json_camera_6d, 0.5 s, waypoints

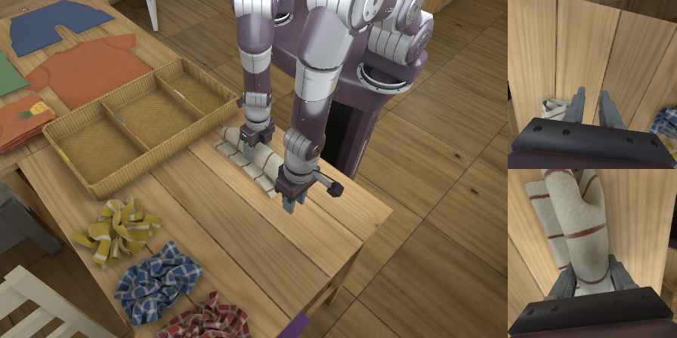R 10 -54 1052, 0 61 79, 73 -54 41, 56. L 97 82 838, 0 61 79, -73 55 -42, 28. Base. Camera 831, -1 -61 -79
{"right": {"position": [0.010, -0.054, 1.052], "rotation": [-0.679, -0.580, 0.449, 0.734, -0.541, 0.411], "gripper": 0.056}, "left": {"position": [0.097, 0.082, 0.838], "rotation": [0.688, 0.573, -0.445, -0.726, 0.545, -0.420], "gripper": 0.028}, "base": [0.000, 0.000, 0.000]}

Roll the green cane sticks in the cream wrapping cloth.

{"right": {"position": [0.001, -0.074, 1.012], "rotation": [-0.679, -0.580, 0.449, 0.734, -0.541, 0.412], "gripper": 0.048}, "left": {"position": [0.097, 0.082, 0.838], "rotation": [0.688, 0.573, -0.445, -0.726, 0.545, -0.420], "gripper": 0.028}, "base": [0.000, 0.000, 0.000]}
